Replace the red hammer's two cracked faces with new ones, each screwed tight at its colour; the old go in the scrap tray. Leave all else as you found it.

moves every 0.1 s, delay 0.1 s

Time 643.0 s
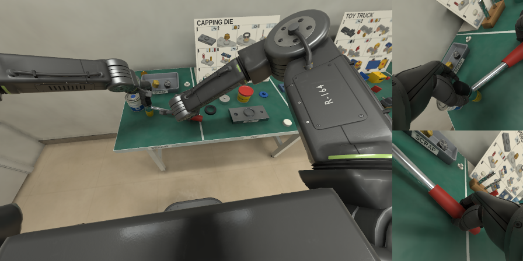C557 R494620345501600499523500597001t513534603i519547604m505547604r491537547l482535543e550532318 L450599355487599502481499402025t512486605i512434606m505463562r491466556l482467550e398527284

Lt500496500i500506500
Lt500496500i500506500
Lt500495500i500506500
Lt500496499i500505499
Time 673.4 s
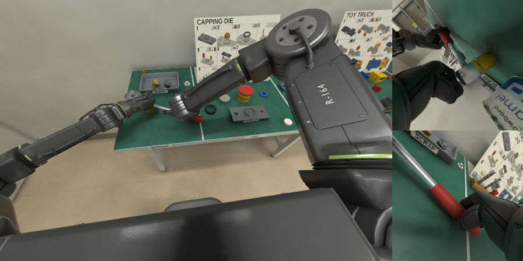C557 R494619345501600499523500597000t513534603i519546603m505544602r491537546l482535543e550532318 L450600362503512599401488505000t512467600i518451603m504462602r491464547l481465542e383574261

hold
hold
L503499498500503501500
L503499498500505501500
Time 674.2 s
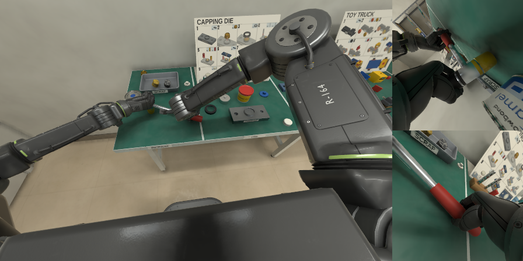C557 R494619345501600499523500597000t513534603i519546603m504544602r491537546l482535543e550532318 L450600362509513599401487511000t512467600i518451603m503462602r491464547l481465542e382570262

L502499498499507501500i499518491m501506496
L502499498
L503499498500504500500
L503499498500503500500m500504498
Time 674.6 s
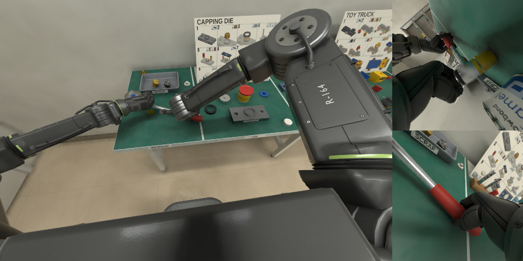C557 R494619345501600499523500597000t513534603i519546603m504544602r491537547l482535543e550532318 L450600362516514598402487517000t513465600i518454602m505463602r491464547l481465542e382566264

Rt503511496i500499500 L502499498500503500500m499505498
L502499498499503501500
L502499498499504501500t502475487i498516493m498511492
L502499498499505501500t501474487
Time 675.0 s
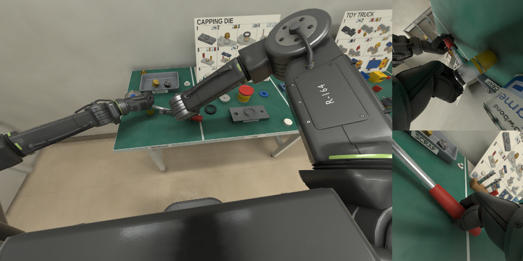C557 R494619345501600499523500597000t512533603i519546604m504544602r491537547l482535543e550532318 L451600361519514597403487521000t513465600i518456601m506463602r491464547l481465542e382564265

hold
Li497517492m499511492
hold
hold
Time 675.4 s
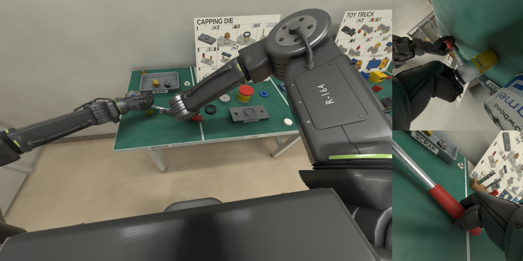C557 R494619345501600499523500597000t512533603i519546604m504545602r491537547l482535543e550532318 L451600361522515596404487524000t513464601i519456602m504465601r491464547l481465542e382562266

hold
R501498499 L501499497
R500498498500500501500 L501499495
R500498497500499501500 L501499494500501500500
R500498497500498501500 L500499493
R500498496500498500500 L500499491
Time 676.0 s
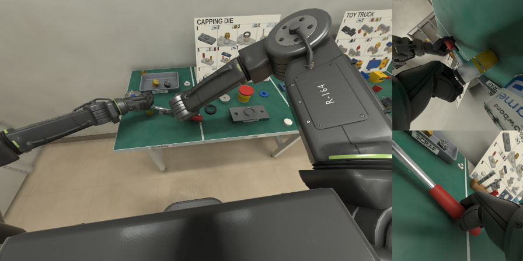C557 R494619345501600500523500597000t512533603i519546604m504545602r491537547l482535543e550532318 L451600361523515596404487525000t513465601i518456602m504465601r491464547l481465542e382562266

R500498496500498500500 L500498490500501500500
R500498496500497500500 L500498489
R500498496499497501500 L500498489501502500500
R500498495499497501500 L500498489t500475487m499509493
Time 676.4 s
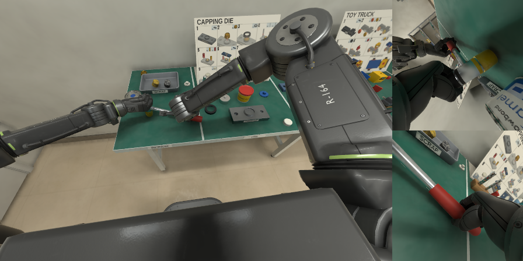C557 R494619344502600500519500598000t512533603i519546604m504544602r491537547l482535543e551531318 L450600358524515596404487526000t513464601i518456602m504465601r491464547l481465542e381561264

R500498495499497501500 L500498489
L500498490500501500500
R501498496500498500500 L500498491t500475486i497517491m499510492
L500498492500501501500
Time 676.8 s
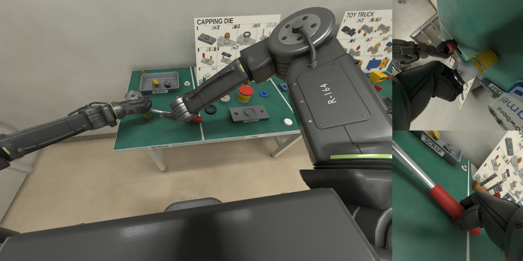C557 R494619343501600499516500599000t512533603i519546604m504544602r491537547l482535543e551531318 L450599355525515596404487527000t513464601i518456602m504466600r491464547l481465542e379561261

R501498497500499500500 L500498493500501501500
hold
hold
R501499499500500501500
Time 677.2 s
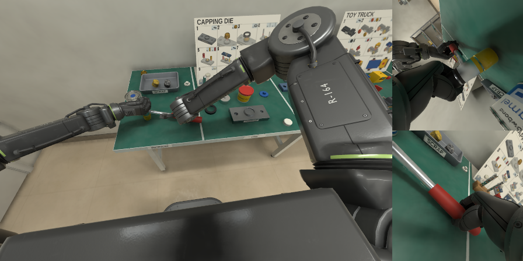C557 R493619342502600500514500599000t513533603i519546604m504545602r491537547l482535543e551531318 L450599353526515596405487527000t513463601i520457602m504466600r491464547l481465542e379561260

hold
Lt498477487i496516492m499508494
hold
Lm499506496
hold
Li496517491
hold
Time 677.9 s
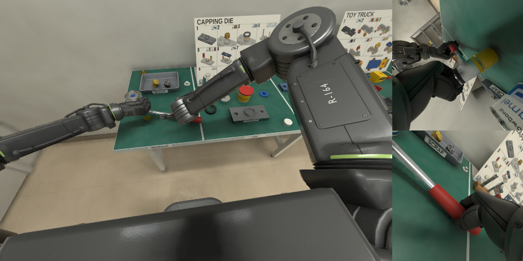C557 R493619342501600500513500599000t513533603i519546604m504545602r491537546l482535543e551531318 L450599353526515596405487528000t513462600i519457602m504468598r491464547l481465542e379561260

L501499498
R501498497499500501500 L501499495
R501498496499499501500 L501499492
R501498495500498501500 L501499490
R501498494500497500500t502511496i501500500m501493495 L501499488499500501500
R501498493500496500500 L501499487
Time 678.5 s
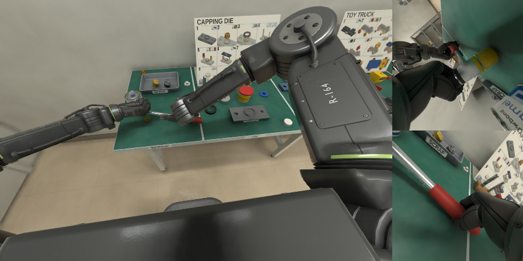C557 R493619341501600500512500599000t513533603i519546604m504545602r491537546l482535543e552531318 L450599352525515596405487527000t513462600i519457602m504468598r491464547l481465542e378561259

R501498493499496500500 L501499485
R501498492499496501500 L501500484499501501500
R501498491500495501500 L501499482
R501498490500495501500 L501500481498501501500
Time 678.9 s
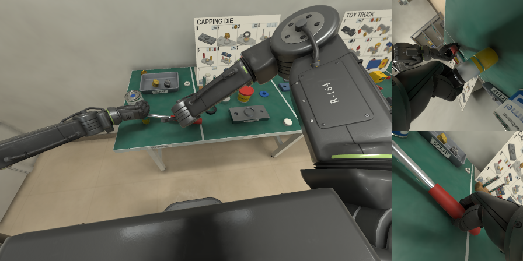C557 R493619339502600500507500600000t513533603i520546604m506544602r491537546l482535543e552531318 L449599348525516595405487527000t513462600i519457602m504469598r491464547l481465542e377560256

R501498490500495501500 L501499480t497477487i496517491
R501498490499494501500 L501499480498500501500m499506497
R501498490499494501500e502496499 L501499479
R501498490500494501500 L501499479
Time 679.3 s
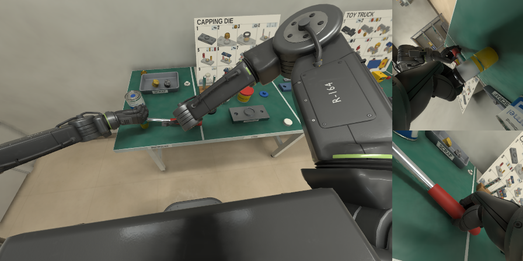C557 R493619336501600500501500600000t513533603i520546604m506544602r491537546l482535543e554530318 L449599342525518595405487528000t513462600i519458602m504469598r491464547l481465542e375559252

R501498490500494501500 L501499479498500500500t497476487
R500498490500495501500 L501500480i496518490
R500498490499495501500 L501500481498500501500
R501498491499495501500 L501500482t497476486
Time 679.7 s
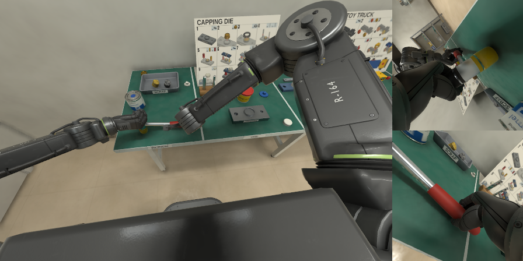C557 R493619334501600500493500600000t513533603i520546604m506544602r491537546l482535543e554529318 L449600336524519595405487527000t513462601i519458603m504469599r491464547l481465542e374559247

R501498492499495501500 L501499483499501501500m499506496
R501499492500496501500 L501500485
R501499493500496500500 L501500486499501501500
R501499494 L500500487
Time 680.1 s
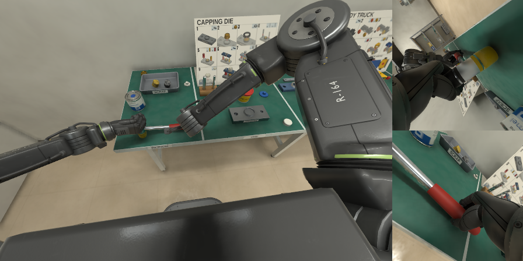C557 R493619331501600500488500599000t514533603i520546604m506544602r491537546l482535543e555529318 L449600331524521595405486527000t513462601i519458603m504469599r491464547l481465542e373558243

R501499494499497501500 L501500488
L501500491499501500500t496476486
R502499497 L501501494
L501502497
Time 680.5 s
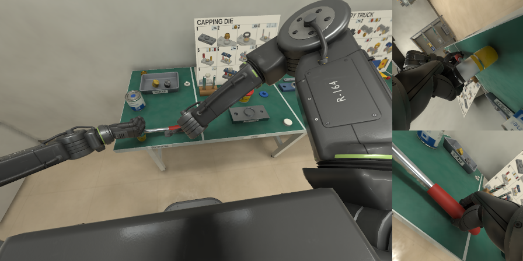C557 R493619329501600500484500599000t514533603i520546604m506544602r491537546l482535543e555529318 L449600328524521595405486527000t513462601i519458603m504469599r491464547l481465542e373557241

hold
L501502498
hold
hold
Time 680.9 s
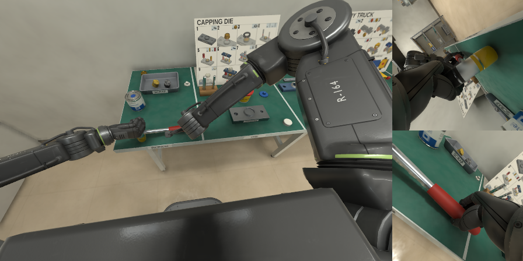C557 R493619329501600500483500599000t514533603i520546604m506544602r491537546l482535543e555529318 L450600328524522595405487528000t513462601i519458603m504469599r491464547l481465542e373557241

L500501499
L500501499
hold
hold
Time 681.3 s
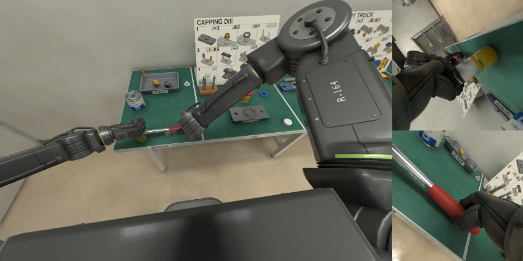C557 R493619329501600500483500599000t514533603i520546604m506544602r491537546l482535543e555529318 L450600328524522594405487528000t513462601i519459603m504469599r491464547l481465542e373557241

R501499499500500500500
Lt496475486
hold
hold
R501499499500500500500 Lt496475485i495518489
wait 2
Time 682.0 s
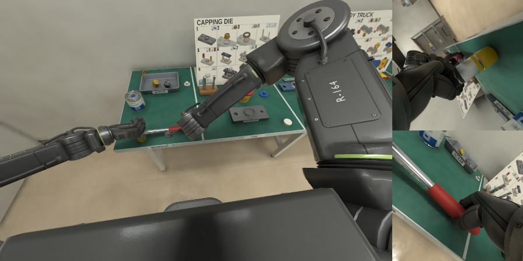C557 R493619329502600501483500599000t514533603i520546604m506544602r491537546l482535543e554529318 L449600328525522594405487528000t513462601i519458603m504469599r491464547l481465542e373557241

Li495518490
R501499500t500507498i499500500m499495497
Rt500502499i499500500m499498499
Rt500499500i500501500m500501500
Rt500499500i501501500m500501500 Li495519489
Rt500499500i501502500m500501500
hold
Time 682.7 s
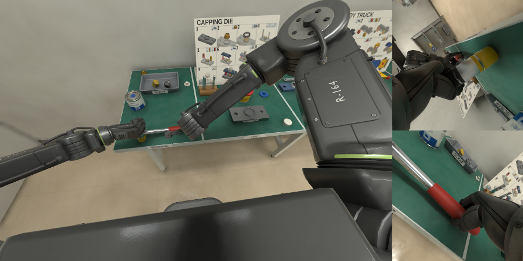C557 R493619329502600501483500598004t515531603i520548604m506546603r491536547l482535543e554529318 L450600328524522594405487528000t513462601i519458603m504469599r491464547l481465542e373557241

Rt500499500i500503500m500502499
Rt500498500i500503500m501503499
Rt500498499m501503499
hold
Rt499497499i500503500m500504500r500500501l500500501
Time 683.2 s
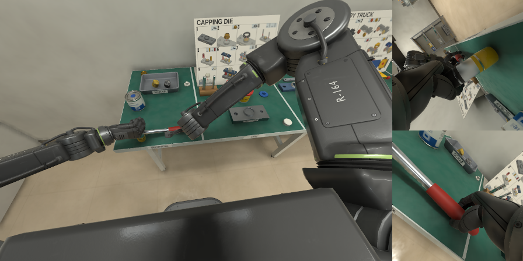C557 R493619329502600501483500599010t515528603i520551604m507550602r491536547l482535543e555529318 L449600328525522594405487528000t513462601i519458603m504469599r491464547l481465542e372557241

Rt498493501i500505501m500508502r500500503l500500502 Lm499505496
Rt498492501i500505501m499509502r500497504l500499502
Rt498492501i500504501m498506502r500499504l501498504
Rt499495501i500505500m498504501l500499503
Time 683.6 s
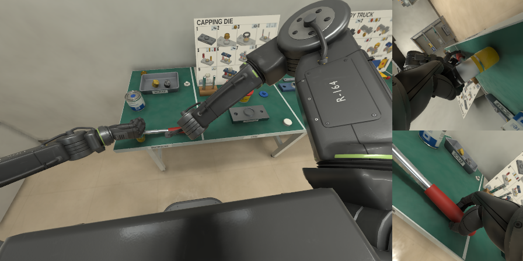C557 R493619329502600501483500599022t513522603i520556605m507557604r491535549l482535545e555529318 L449600328525522594405487528000t513462601i519459603m504469599r491464547l481465542e372557241

Rt500498501m499502501r500498503l500500503
Rt500498500i500505500m500503500r500498503l500500502
Rt500498500i500504500m500503500r500499503
Rr500501502l501499502
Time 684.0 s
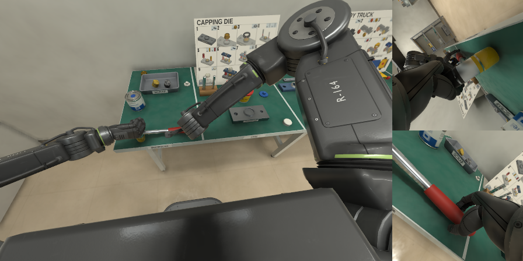C557 R493619329502600500483500599032t512517604i520561605m505561605r491533553l482533548e555529318 L449600327525522594405486528000t513462601i519459603m504469599r491464547l481465542e372557241

hold
Rt500497500i499503500m500503500
hold
hold
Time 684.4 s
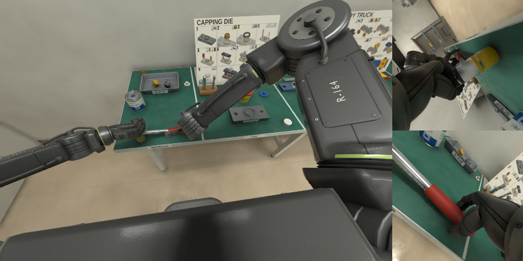C557 R493619329502600500483500599038t512514604i520565605m505565605r492534555l482532550e555529318 L449600327525522594405486528000t513462601i519459603m504469599r491464547l481465542e372557241

hold
Rt501497500i500503500m500503500
Rt501496500i500504500 Li495519488m499505497
Rm500503500
Rt500498500
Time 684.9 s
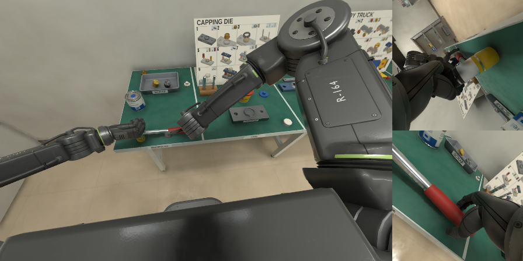C557 R493619329502600500483500599046t513510604i520569605m505569605r492534555l482532550e555529318 L449600327525522594405486528000t513462601i519459603m504469599r491464547l481465542e373557241

Rt500497500i500502500m500503500
Rt500497500i500503500m500503500
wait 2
Rt500497500i500502500m500502500
R501496500500501501500t500494500i500505500m500505500
R501491500t500495500m500505500
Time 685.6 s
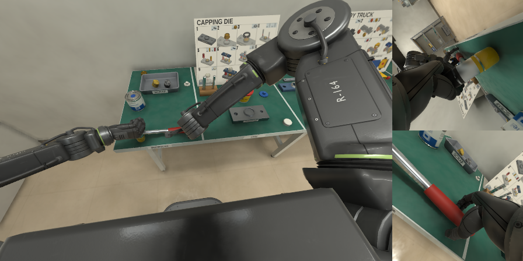C557 R493619329502600500483500599054t513506604i520573605m505573605r492534555l482532550e555529318 L449600327525522594405486528000t513462601i519459603m504469599r491464547l481465542e373557241

R501485500499501501500
R501480500
R501477500
R501477499
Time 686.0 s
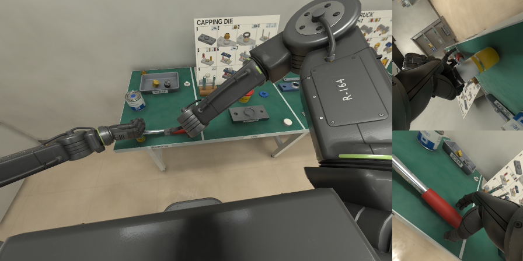C557 R493615329501600500484500599063t513501604i520577605m505577605r492534555l482532550e556527317 L449600327525522594405486528000t513462601i519459603m504469599r491464547l481465542e373557241

R500480499e504484494 Lm500504498
R501484499
R501490500
R501494500 Lm499505497
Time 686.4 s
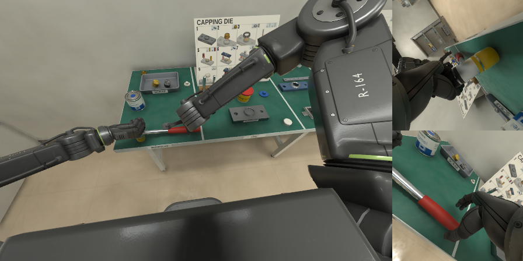C557 R493609329501600500484501599063t513501604i520577605m505577605r492534555l482532550e558522315 L449600328525522594405486528000t513462601i519459603m504470599r491464547l481465542e372557241

hold
hold
Lm499504497
hold
hold
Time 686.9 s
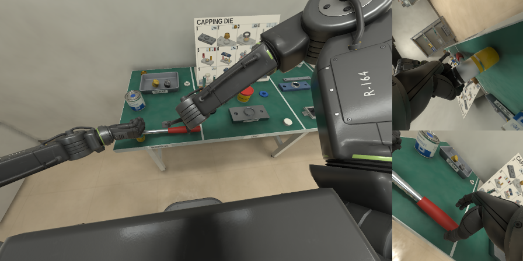C557 R493607329501600500484501599063t513501604i520577605m505577605r492534555l482532550e558520315 L449600328525522594405486528000t513462601i519459603m504470599r491464547l481465542e372557241

Lm500504498
hold
R501501500
Lm499505497
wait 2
Lm499504498
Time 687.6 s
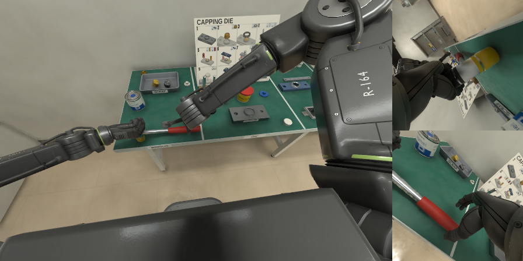C557 R493607330501600499484501599063t513501604i520577605m505577605r492534555l482532550e558521315 L449600328525522594405486528000t513462601i519459603m504470599r491464547l481465542e372557241

L500501501499500500500t496474485
L500501503496499500500
L500501505494498500500t496474484m500503498
L499501506493498500500
L500501507492498499500
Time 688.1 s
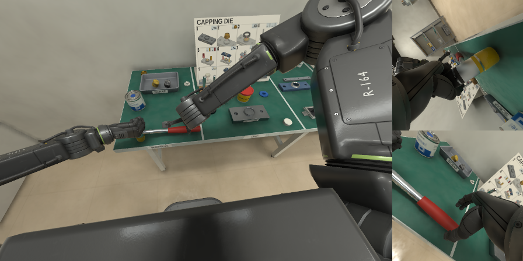C557 R493607330501600500484501599063t513501604i520577605m505577605r492534555l482532550e558521315 L449600328524525594405487528000t513462602i519459603m504470600r491464547l481465542e373556242

L500501507492498499500m499505497
L500501507491498500500
L500501507491497500500
L500501508491497500500m499504497
